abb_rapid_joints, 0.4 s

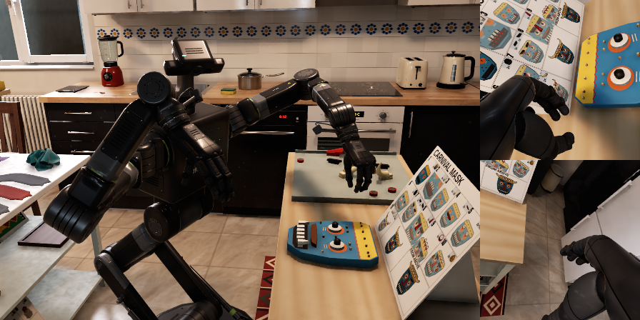R joints 89 67 -28 118 -96 115 -139, 380 -349 291, 0 0 -100, 100 0 0, 96, tips 15 -12 123, 21 106 124, 4 106 125, -13 107 122, -28 104 102. L joints 130 55 -123 109 93 -44 22, 508 199 118, 0 -1 -100, -85 52 -1, 24, tips 15 -28 124, 24 -66 125, 6 -66 126, -10 -40 66, -21 -40 59. Torso joints 219. Base. Camera 915 -985 651, -54 77 -34, 82 57 -3
T_ROB_R: MoveAbsJ [89.4,66.7,-28.5,118.1,-95.8,115.0,-138.9], vmax, fine, tool0;
T_ROB_R: g_MoveTo 96.0;
T_ROB_R: Set_thumb [15.0,-12.0,123.1];
T_ROB_R: Set_index [21.1,105.6,124.2];
T_ROB_R: Set_middle [4.0,106.2,125.3];
T_ROB_R: Set_ring [-12.5,106.7,121.6];
T_ROB_R: Set_little [-28.2,104.4,102.2];
T_ROB_L: MoveAbsJ [129.8,55.3,-123.1,109.1,93.4,-43.9,22.1], vmax, fine, tool0;
T_ROB_L: g_MoveTo 23.6;
T_ROB_L: Set_thumb [15.1,-27.5,124.3];
T_ROB_L: Set_index [23.8,-65.9,125.3];
T_ROB_L: Set_middle [5.8,-66.4,125.6];
T_ROB_L: Set_ring [-10.3,-40.2,66.2];
T_ROB_L: Set_little [-21.4,-39.5,59.0];
Set_torso [219.0];
Set_base [0.0,0.0,0.0];

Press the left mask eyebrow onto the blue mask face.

T_ROB_R: MoveAbsJ [89.4,66.7,-28.5,118.0,-95.9,115.0,-139.0], vmax, fine, tool0;
T_ROB_L: MoveAbsJ [133.4,67.9,-123.3,115.2,74.5,-60.2,52.2], vmax, fine, tool0;
T_ROB_L: g_MoveTo 23.9;
T_ROB_L: Set_thumb [15.3,-27.3,124.3];
T_ROB_L: Set_index [23.7,-66.0,125.3];
T_ROB_L: Set_middle [5.8,-66.5,125.6];
T_ROB_L: Set_ring [-10.4,-40.5,66.1];
T_ROB_L: Set_little [-21.1,-39.6,59.1];
Set_base [0.0,-0.1,0.0];
